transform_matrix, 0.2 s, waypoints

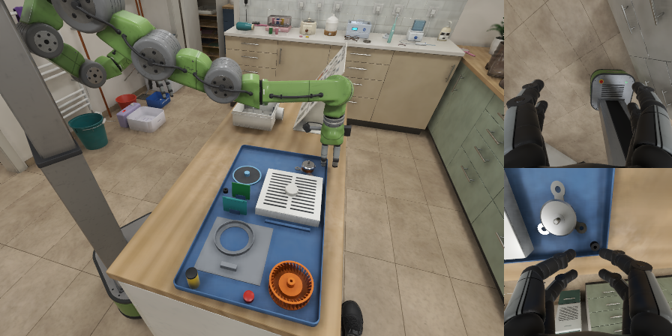R 570 -594 47, 16 -3 -99, 82 56 12, 34, tips 18 -25 146, 18 25 147, -18 25 147, -18 -25 147. L 373 267 56, 0 0 -100, 0 -100 0, 126, tips 18 74 147, 18 -74 147, -18 -74 147, -18 74 147. Base. Camera -90 -942 581, 51 58 -64, 76 -65 1
right matrix: -0.552 0.818 0.165 0.570 0.826 0.563 -0.030 -0.594 -0.118 0.119 -0.986 0.047; gripper: 0.034; thumb: 0.018 -0.025 0.146; index: 0.018 0.025 0.147; middle: -0.018 0.025 0.147; ring: -0.018 -0.025 0.147
left matrix: 1.000 0.000 -0.002 0.373 0.000 -1.000 0.001 0.267 -0.002 -0.001 -1.000 0.056; gripper: 0.126; thumb: 0.018 0.074 0.147; index: 0.018 -0.074 0.147; middle: -0.018 -0.074 0.147; ring: -0.018 0.074 0.147
base: 0.000 0.000 0.000

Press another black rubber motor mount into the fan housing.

right matrix: -0.552 0.817 0.165 0.570 0.826 0.564 -0.030 -0.595 -0.118 0.119 -0.986 0.044
left matrix: 1.000 -0.001 0.000 0.373 -0.001 -1.000 0.000 0.267 0.000 0.000 -1.000 0.056
